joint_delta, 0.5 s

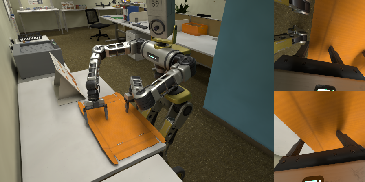R joints 86 24 -111 84 -84 43 -30, 495 -16 25, 11 41 -91, -99 6 -9, 110. L joints 73 9 -106 121 -121 86 25, 252 -15 11, 12 0 -99, 99 -1 12, 65. Torso joints 380. Base. Camera 741 861 727, -45 -74 -50, -86 52 0

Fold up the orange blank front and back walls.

R575389453478542685563500 L503502501496488502502494 T499
